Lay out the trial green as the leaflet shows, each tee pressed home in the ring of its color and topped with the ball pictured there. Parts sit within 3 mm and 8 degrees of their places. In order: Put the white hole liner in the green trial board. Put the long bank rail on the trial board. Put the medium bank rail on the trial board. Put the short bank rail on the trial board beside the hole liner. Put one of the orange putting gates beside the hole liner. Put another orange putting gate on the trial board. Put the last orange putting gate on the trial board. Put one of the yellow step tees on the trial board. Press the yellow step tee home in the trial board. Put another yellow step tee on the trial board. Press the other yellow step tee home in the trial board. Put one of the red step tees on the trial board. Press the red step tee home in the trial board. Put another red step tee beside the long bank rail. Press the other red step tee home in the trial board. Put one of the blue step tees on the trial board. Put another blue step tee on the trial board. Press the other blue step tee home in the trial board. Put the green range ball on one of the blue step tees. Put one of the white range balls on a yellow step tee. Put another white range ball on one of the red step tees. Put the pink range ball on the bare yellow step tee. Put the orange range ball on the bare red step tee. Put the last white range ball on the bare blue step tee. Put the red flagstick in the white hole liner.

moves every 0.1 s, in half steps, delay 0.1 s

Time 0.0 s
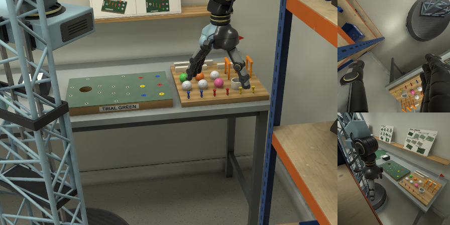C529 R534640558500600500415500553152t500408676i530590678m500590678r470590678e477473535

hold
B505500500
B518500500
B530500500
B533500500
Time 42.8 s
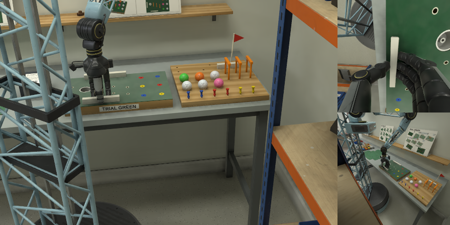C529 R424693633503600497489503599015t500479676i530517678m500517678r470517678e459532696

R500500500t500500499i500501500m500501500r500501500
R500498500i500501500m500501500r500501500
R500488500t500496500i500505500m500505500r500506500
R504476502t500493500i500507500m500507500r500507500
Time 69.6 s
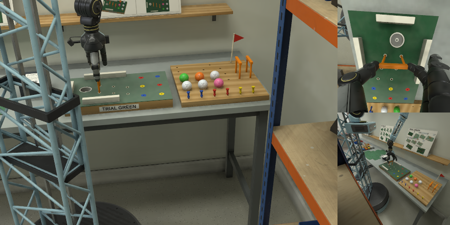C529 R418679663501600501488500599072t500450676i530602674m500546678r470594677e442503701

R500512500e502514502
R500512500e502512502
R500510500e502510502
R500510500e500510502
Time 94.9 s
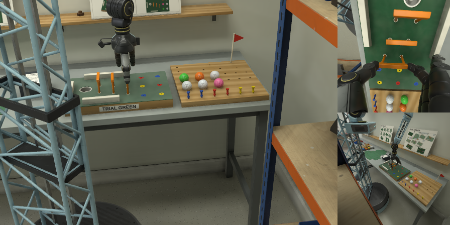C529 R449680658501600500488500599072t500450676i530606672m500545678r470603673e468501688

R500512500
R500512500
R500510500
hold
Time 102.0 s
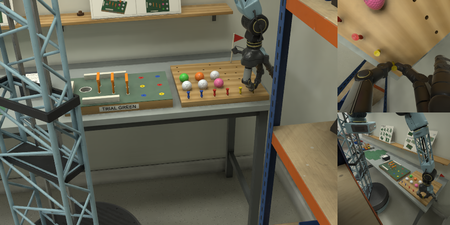C529 R581694651506600506568492572003t500486675i530610669m500512678r470608670e522526625

R472426503r500494504
R446424508i500498501
R422434514500496502500i500500499r500499501
R404454515500492502500
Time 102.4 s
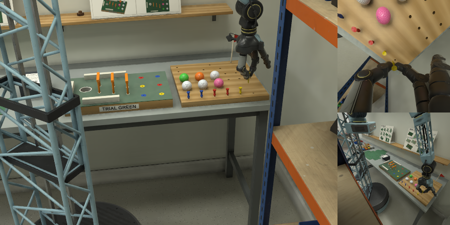C529 R571677652506600507568491573003t500486675i530603674m500512678r470602674e520505626

R394472515500488502500r500503498
R390484515502486502500r500504497
R390494515502486504500
R390498515500490504500
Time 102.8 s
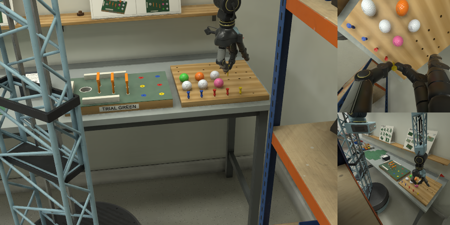C529 R548673655505600508561490579003t500486675i530602674m500512678r470602674e516494630

R391500517500490502500
R389500517502490502500
R388500515502490502500
R390500513502492502500
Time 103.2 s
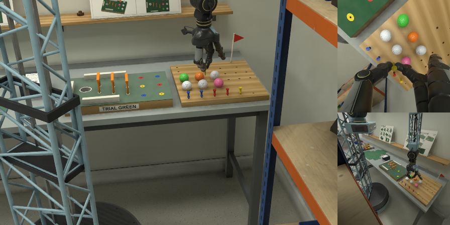C529 R528673658504600509556490582003t500486675i530602674m500512678r470602674e513491635

R390500515500490502500
R390500515500490502500
R390500515502490502500
R390500515502490504500
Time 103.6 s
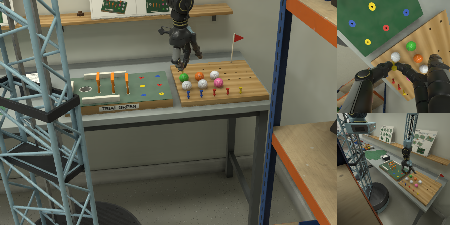C529 R505673661502599510550490586003t500486675i530602674m500512678r470602674e507489643

R392502515502488504500
R392504515502486502500
R390508515502488502500
R394512513500490502500e469528553
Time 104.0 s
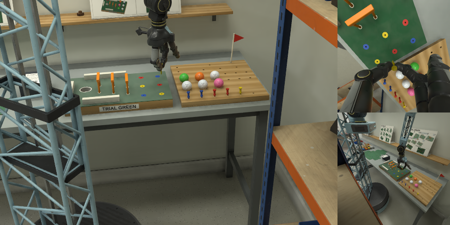C529 R482674664500599512542489590003t500486675i530602674m500512678r470602674e502490652

R412524512e473536551
R434534508
R464534505
R486528502
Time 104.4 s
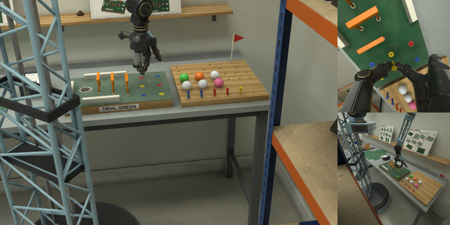C529 R465680666499599512540490591003t500486675i530602674m500512678r470602674e496499665

R500514500
hold
hold
R500500500
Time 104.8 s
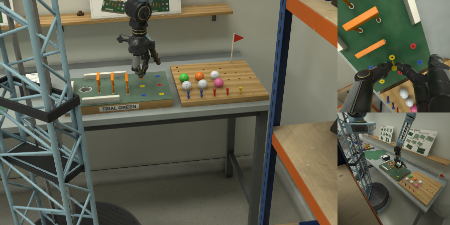C529 R465682666499599512540490591003t500486675i530602674m500512678r470602674e496502665

hold
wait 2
R500502500
R500506502502500498500
R498510502
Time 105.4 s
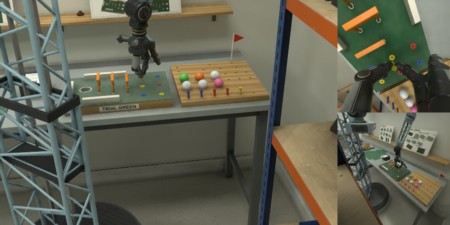C529 R465682666499599512540490591003t500486675i530602674m500512678r470602674e496502665

R496510500
R496510500
R498510500500500498500
R498510500
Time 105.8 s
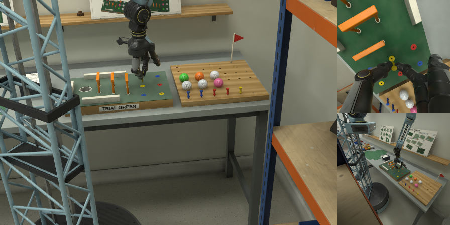C529 R464685667500599513539488591003t500486675i530602674m500512678r470602674e496505666

R498510500
R500510500
R500510500
R500510500
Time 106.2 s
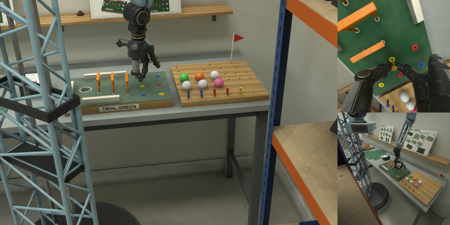C529 R464687667501599513539488591003t500486675i530602674m500512678r470602674e496507666

R498512500
R500512500
R500510500
R500510500
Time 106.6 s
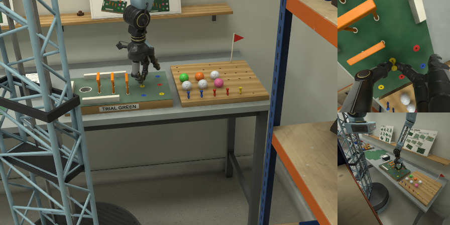C529 R464689667500599513539488591002t500486675i530602674m500512678r470602674e496510667

R500510500
R500510500
R500510500
R500510500
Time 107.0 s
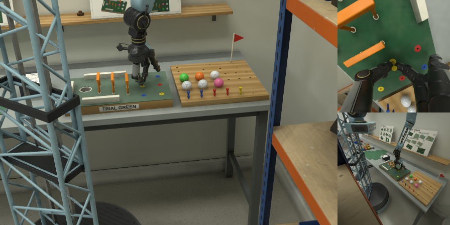C529 R464691667500599513539488591002t500486675i530602674m500512678r470602674e496512667

R500510500
R500508500
hold
hold
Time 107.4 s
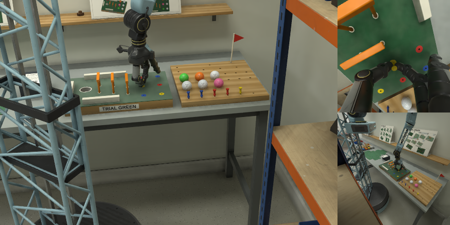C529 R464693667500599513539488591002t500486675i530602674m500512678r470602674e496514667

hold
R500500500t500504499i500503498m500493498r500503498
R500502500t500501500i500501500m500499500r500501500
Rt500499500m500501500
hold
Rt500499499m500500499
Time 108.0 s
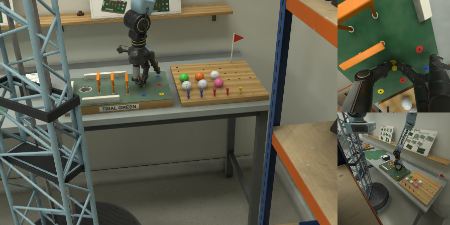C529 R464693667500599513539488591005t500485676i530601674m500514679r470602674e496514667

Rt500498499m500501499
Rt500494500i500505497m500505500r500505497
R500498500t500489500i500513491m500509500r500513491
R500486500t500492500i500515489m500507500r500511492
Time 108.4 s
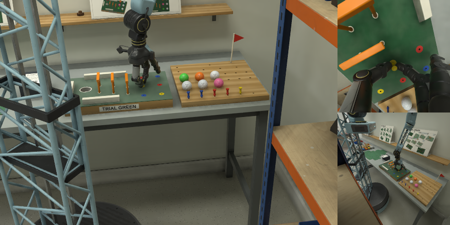C529 R464693667501599513539488591012t500482675i530605672m500517678r470605672e496514667

R500474500t500495500i500510493r500510493
R500468502i500511491r500511491
R502468506i500508493r500510492
R506472514r500507494
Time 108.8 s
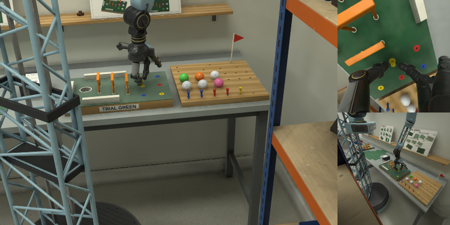C529 R464689667501599513539488591024t500475675i530618663m500522678r470617663e496509667

R507480520i500504497
R509494524r500501499
R511504522
R508514514r500502498
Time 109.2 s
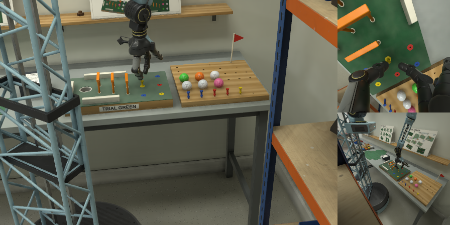C529 R466685671501599513539488591024t500475675i530625657m500522678r470623659e493504668

R502518504
R500514500
Rt500500501
Rr500503497
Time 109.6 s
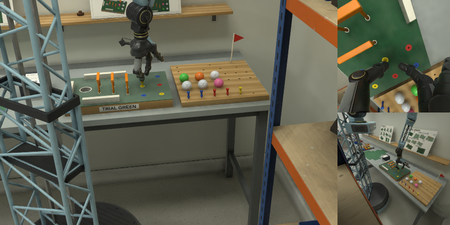C529 R467687672500599512540489591023t500476675i530625657m500522678r470623659e493506669

Rt500499501
R500502502502500500500t500499501
R502494500
R506484498t500499501
R528474493
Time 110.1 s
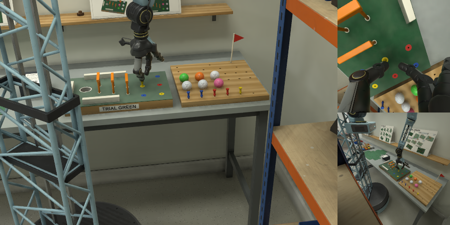C529 R467687672500599512540488591024t500475676i530625657m500522678r470622659e494506669

R552470487
R581476480500504500500
R599484477498510500500
R607490475498514500500
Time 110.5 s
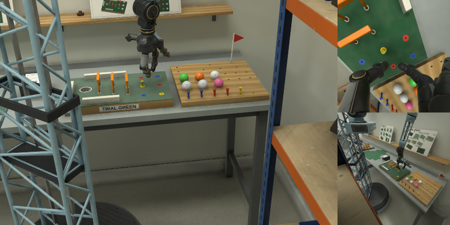C529 R479681669501599513541488590024t500475676i530625657m500522678r470622659e500498659

R607492475498516498500
R609496475498514498500
R609498475498512500500
R609500475498512500500
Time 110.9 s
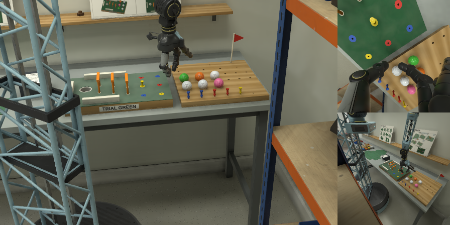C529 R502680664503599511550489586024t500475676i530625657m500522678r470622659e507496647

R607500473498510498500
R605502475498510498500
R605502477498510498500
R607500475498512498500
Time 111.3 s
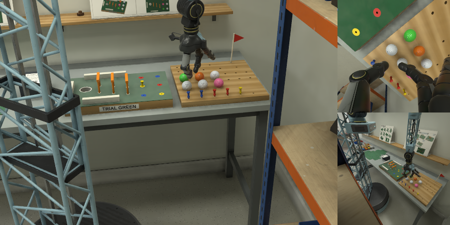C529 R521680660504600509556490583024t500475676i530625657m500522678r470622659e512497640

R607500473498512498500
R607502475498514498500
R607506477498516498500
R605510477498514498500
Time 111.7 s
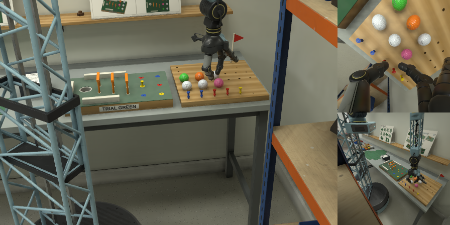C529 R546681654505600507564491576024t500475676i530625657m500522678r470622659e517501631

R599516477498510498500
R581526480e514548484
R556536486
R528534493
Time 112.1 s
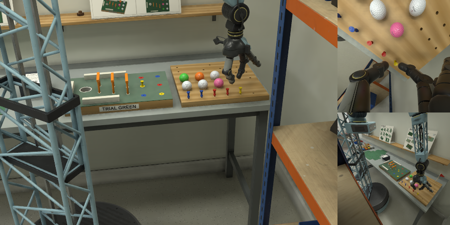C529 R565685649505600506568492573024t500475676i530625657m500522678r470622659e520511627

R508526498
R498514502
hold
hold
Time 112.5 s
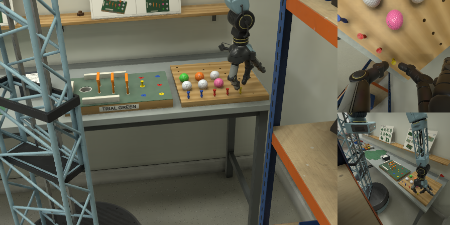C529 R567690649506600506568492573024t500475676i530625657m500522678r470622659e521515626

hold
R500500500
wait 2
R500506500
R500514500
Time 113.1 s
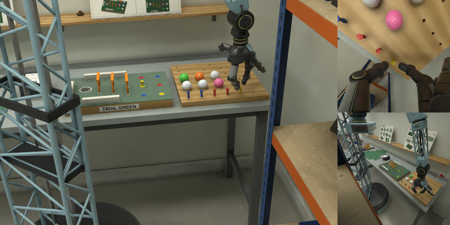C529 R568690649506600506568492573024t500475676i530625657m500522678r470622659e521515627

R500524500
R500530500t500503499m500499500r500502498
R500526500t500506499m500496500
R500518500
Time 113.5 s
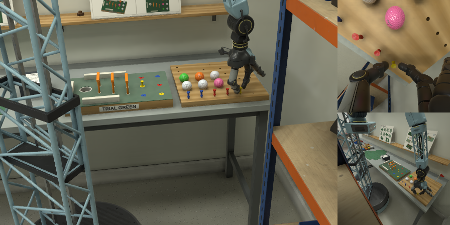C529 R568696649506600506568492573021t500477676i530625657m500521678r470622660e521520627

Rt500505500m500496500r500503497
R500502500t500504500m500496500
R500500500t500504500m500496500
Rt500504500m500496500
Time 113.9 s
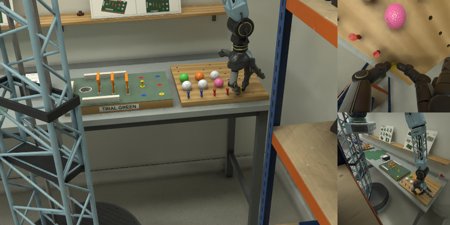C529 R568697649506600506568492573011t500482676i530625657m500516678r470621660e521522627

Rt500504500m500495500
Rt500504500m500495500
Rt500501500m500499500
Rt500502499i500499501m500496498r500503497
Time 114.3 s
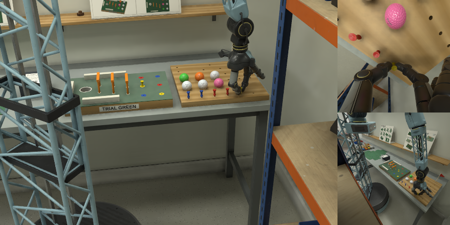C529 R568697649506600506568492573005t500485676i530625657m500513679r470621660e521522627

Rt500505498i500495504m500491496r500499500
Rt500508496i500493506m500487494r500495504
R500498500i500493506r500494505
R500488500t500508497i500492506m500488495r500495504
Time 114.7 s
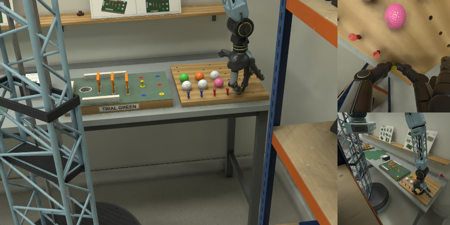C529 R568697649506600506568492573003t500486675i530620661m500512677r470615666e521522627

R500476500i500492506r500496503
R498458500i500492506
R490442498i500492505r500497502
R472428499i500492505
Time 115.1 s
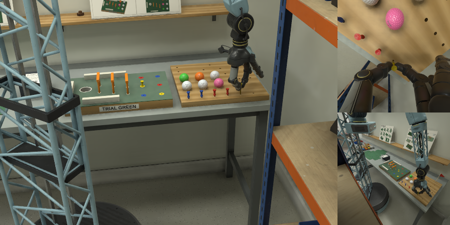C529 R567691649507600506568491573003t500486675i530611668m500512677r470610669e521517627

R448424501500498502500
R420436500500496502500i500494503r500499500
R404454495502492502500
R394472495502488504500i500496502r500497502
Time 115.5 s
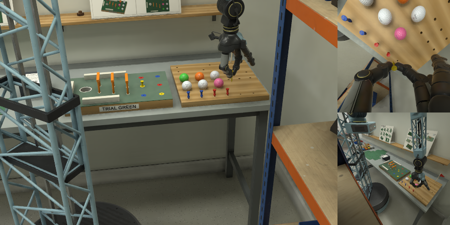C529 R555677649507600506567491574003t500486675i530602673m500512677r470607670e518500627

R392484497502486504500i500496502r500494503
R388494499502486504500
R386498497502488504500
R388498497502490502500i500497501r500496502
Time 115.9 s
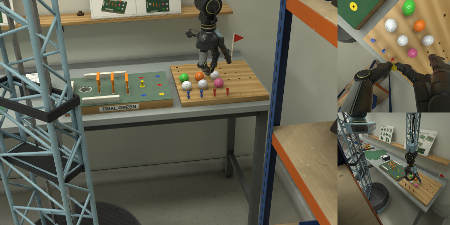C529 R529673648504600509559491580003t500486675i530598675m500512677r470601674e515490628

R390498497502490502500r500495502
R390500499502488504500
R390504497502486504500
R390508495502486502500i500499500r500498501
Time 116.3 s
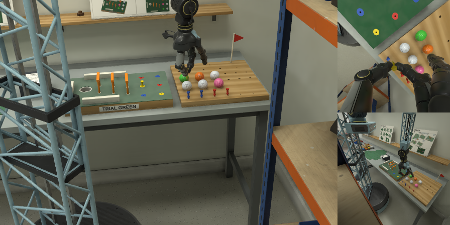C529 R509673647502599511553490584003t500486675i530595676m500512677r470596676e514489631

R394514497502488502500
R412524498e499536526
R434534498
R464534497500500502500
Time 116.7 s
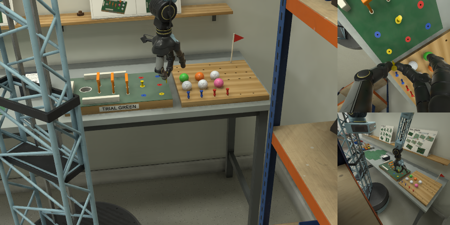C529 R489677647501599512547490587003t500486675i530594676m500512677r470595676e512494637

R488528500
R500514500
hold
hold
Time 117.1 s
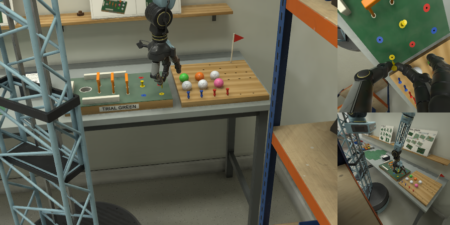C529 R486682646500599512547490587003t500486675i530594676m500512677r470595676e513500639

R500500500
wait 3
R500502500
R498506502
R498510502
R498510502
